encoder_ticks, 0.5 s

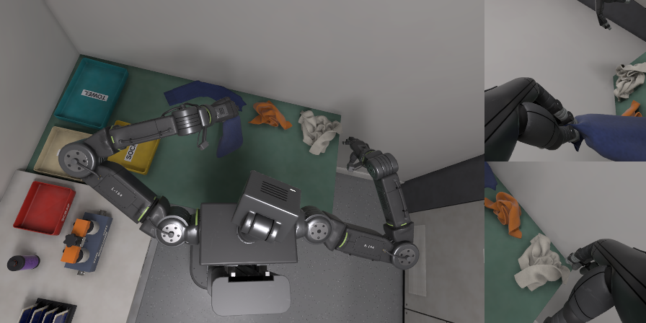R joints -63 67 90 136 86 -81 24, 334 -403 279, 0 0 -100, 100 0 0, 81, tips 13 -10 103, 18 89 104, 3 89 105, -11 90 102, -24 88 86. L joints 118 55 -86 129 91 -46 9, 424 43 404, 44 -19 -87, -25 91 -33, 0, tips 13 -32 105, 18 -42 106, 4 -42 105, -11 -38 103, -23 -40 91. Torso joints 712. Base. Camera 6 103 1213, 30 -11 -95, -2 -99 11
1336,2811,3070,3600,3027,1125,2318,81,13,-10,103,18,89,104,3,89,105,-11,90,102,-24,88,86,3389,2670,1070,3521,3081,1527,2151,0,13,-32,105,18,-42,106,4,-42,105,-11,-38,103,-23,-40,91,712,0,0,2048

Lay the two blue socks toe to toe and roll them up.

1335,2809,3068,3601,3026,1127,2318,81,13,-10,103,18,89,104,3,89,105,-11,90,102,-24,88,86,3448,2472,1068,3538,2842,1417,2524,0,20,-75,75,15,-16,90,4,-30,98,-11,-38,103,-23,-40,91,713,0,0,2048
